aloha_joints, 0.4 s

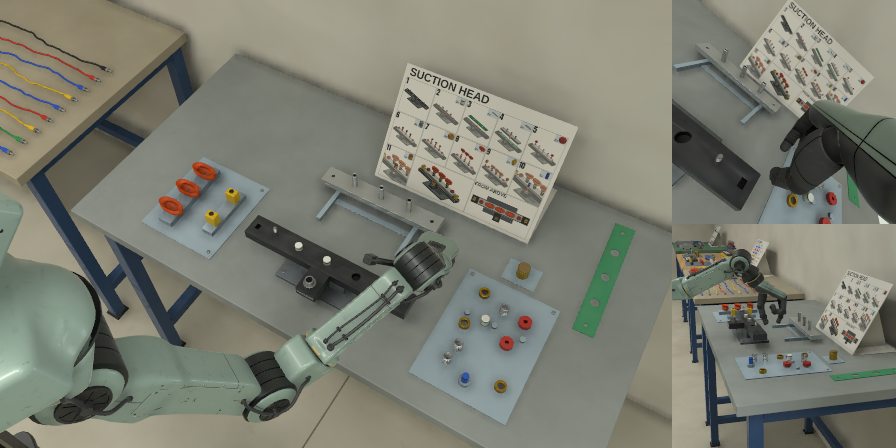R joints 3 26 90 20 -84 -29, 712 55 124, 0 1 -100, 86 51 0, 17, tips 19 31 148, 20 81 150, 8 52 90, -13 48 80. Torso joints 730. Base. Camera 187 -472 1326, 30 50 -81, 83 -55 -4
[0.046, 0.458, 1.571, 0.341, -1.472, -0.511, 0.14, 0.019, 0.031, 0.148, 0.020, 0.081, 0.150, 0.008, 0.052, 0.090, -0.013, 0.048, 0.080, 0.730, 0.000, 0.000, 0.000]

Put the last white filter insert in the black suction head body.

[0.171, 0.606, 1.252, 0.429, -1.370, -0.717, 0.14, 0.019, 0.031, 0.148, 0.021, 0.081, 0.150, 0.008, 0.052, 0.090, -0.013, 0.049, 0.079, 0.730, 0.000, 0.000, 0.000]
